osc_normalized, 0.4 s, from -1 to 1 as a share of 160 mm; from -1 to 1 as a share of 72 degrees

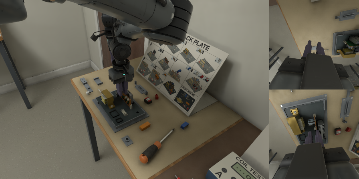R 365 4 81, 0 0 -100, 100 -1 0, 14. L 441 214 118, 0 -1 -100, -36 -93 0, 20. Base. Camera 47 -577 630, 43 65 -63, 84 -55 0

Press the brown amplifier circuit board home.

[-0.002, -0.002, -0.053, 0.000, 0.000, 0.000, 0.71, 0.000, 0.000, 0.000, 0.000, 0.000, 0.000, 0.57, 0.000, 0.000, 0.000]
